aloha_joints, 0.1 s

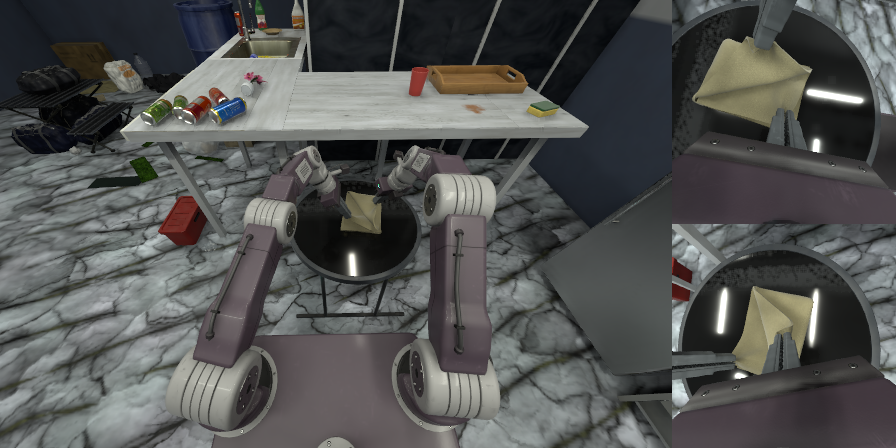R joints 5 46 71 23 44 -36, 625 -168 639, 37 24 -90, 31 -94 -12, 3. L joints -13 66 35 29 74 -88, 576 -54 618, -1 -48 -88, -100 6 -2, 4. Torso joints 317. Camera 21 -2 1225, 64 -1 -77, -2 -100 0
[-0.221, 1.158, 0.617, 0.507, 1.292, -1.537, 0.03, 0.092, 0.796, 1.247, 0.405, 0.767, -0.629, 0.02, 0.317]

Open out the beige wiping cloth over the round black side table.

[-0.206, 0.967, 0.900, 0.482, 1.099, -1.608, 0.00, 0.096, 0.736, 1.314, 0.420, 0.679, -0.498, 0.01, 0.317]
